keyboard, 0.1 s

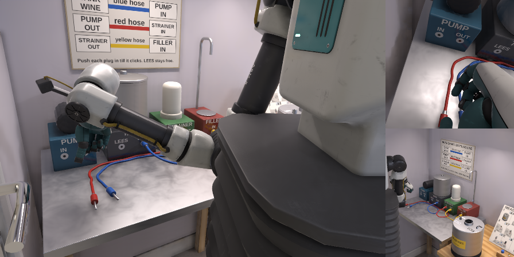R -262 312 550, -18 95 -27, -24 22 94, 20, tips 16 23 106, 17 72 108, 6 43 74, -10 41 66, -21 39 60. Base. Camera 433, 2 35 93, 100 -6 0

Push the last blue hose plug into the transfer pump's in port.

> d2 f2 w3 q7 j1
